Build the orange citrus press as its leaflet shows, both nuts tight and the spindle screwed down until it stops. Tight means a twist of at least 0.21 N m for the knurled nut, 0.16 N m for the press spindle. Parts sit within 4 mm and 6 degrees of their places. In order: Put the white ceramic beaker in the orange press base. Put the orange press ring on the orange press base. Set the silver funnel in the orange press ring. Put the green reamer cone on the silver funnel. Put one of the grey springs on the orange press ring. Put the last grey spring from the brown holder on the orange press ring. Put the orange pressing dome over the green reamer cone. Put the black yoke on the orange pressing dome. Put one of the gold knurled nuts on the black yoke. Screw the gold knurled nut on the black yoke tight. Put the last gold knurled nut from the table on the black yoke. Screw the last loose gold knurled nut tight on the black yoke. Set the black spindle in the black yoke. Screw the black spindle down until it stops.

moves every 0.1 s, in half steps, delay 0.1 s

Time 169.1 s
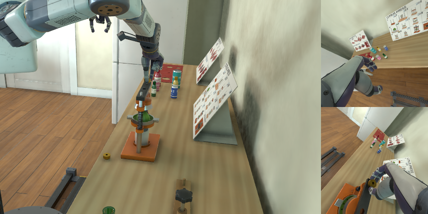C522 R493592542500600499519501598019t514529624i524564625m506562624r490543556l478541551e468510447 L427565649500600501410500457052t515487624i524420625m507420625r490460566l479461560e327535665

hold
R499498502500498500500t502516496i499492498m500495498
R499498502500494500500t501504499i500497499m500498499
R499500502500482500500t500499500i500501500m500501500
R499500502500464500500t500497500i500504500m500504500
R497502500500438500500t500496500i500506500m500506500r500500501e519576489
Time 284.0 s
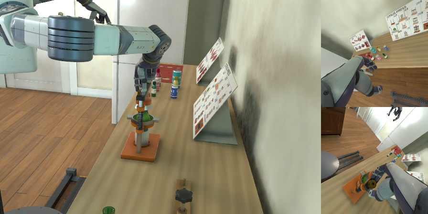C522 R488593506500600500474500597031t515524624i524570625m506569625r490541566l478539559e452534418 L426565649500600501410500457052t515487624i524420625m507420625r490460566l479461560e327536665

R498502496500510500500t500504500i500496500m500495500
R498500499500514500500m500495500
R500500500500528500500t500504500i500496500m500497500
R500500500500542500500t500499500i500496500m500500499
R500500500500554500500
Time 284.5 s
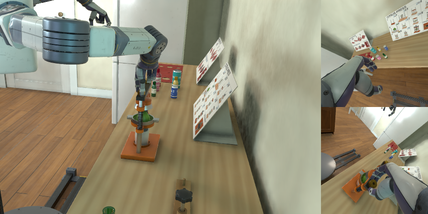C522 R488593506500600500488500599023t515527624i524564625m506565626r490541566l478539559e450535416 L427565649500600500410500457052t515487624i524420625m507420625r490460566l479461560e327536665

R500500500501558498500t500502500i499501500m500498499
R500500500501558498500t501513497i499496499m500492498r500500498l501500499
R500500497500558500500t502525492i498490496m499486495r500500497l501500497
R500500497500558500500t503526490i498487496m499485494
R501500498500558500500t503521493i498490497m499486495r500500497
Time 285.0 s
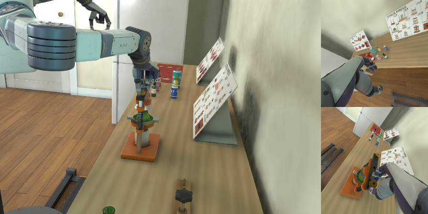C522 R488593506500600500533500594019t515531624i524563625m506566626r490541564l479539558e444538411 L426565649500600500410500457052t515487624i524420625m507420625r490460566l479461560e327536665

R500500500500558500500t503523491i498488496m500485494r500500497l501501497
R500500500500558500500t502519494i498490497m500487495
R500500500500558500500r500500497
R498500499500558500500r500500497l500500498
R500500497500560500500l500500498e522488517
